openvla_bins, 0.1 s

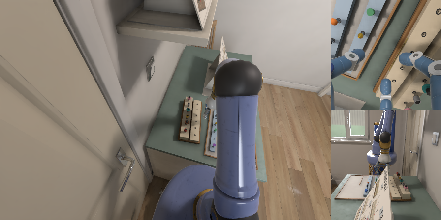R 255 21 809, 0 59 80, -95 -24 18, 53, tips 0 -42 147, 26 15 147, -27 16 147. Base. Camera 782, 0 -60 -80

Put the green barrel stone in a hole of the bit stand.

134 137 125 128 127 127 59 128 131 128 128 128 128 128 128 128 128 128 128
